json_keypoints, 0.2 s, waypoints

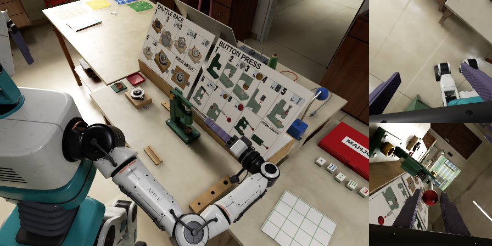R 280 -518 193, 71 70 0, -36 36 86, 41. L 379 225 343, 0 0 -100, 0 -100 0, 128. Base. Camera -284 -491 833, 65 8 -75, 12 -99 0
{"right": {"points": [194.5, -602.5, 192.4, 290.8, -529.2, 166.3, 269.1, -507.3, 218.8]}, "left": {"points": [378.8, 224.7, 463.0, 379.0, 150.7, 343.1, 378.8, 298.7, 343.0]}, "base": [0.0, 0.0, 0.000]}

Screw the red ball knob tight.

{"right": {"points": [194.1, -602.8, 193.4, 293.6, -532.8, 170.4, 265.5, -504.2, 216.3]}}
